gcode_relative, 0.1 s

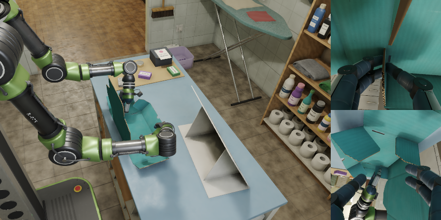R 524 -148 121, -22 71 -67, -91 -40 -13, 66, tips 0 -42 146, 12 41 147, -12 40 146. L 472 110 35, -32 0 -95, 0 -100 0, 0, tips 0 5 144, 12 -10 147, -12 -7 146. Base. Camera 204 -879 1025, 34 64 -69, 91 -42 6

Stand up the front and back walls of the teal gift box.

T1 G91 G1 X-1.6 Y-1.9 Z-7.2 A2.4 B3.0 C-7.3 S78.5
T1 M100 (thumb) 0.0 -2.7 0.0
T2 G91 G1 X0.0 Y-0.4 Z0.0
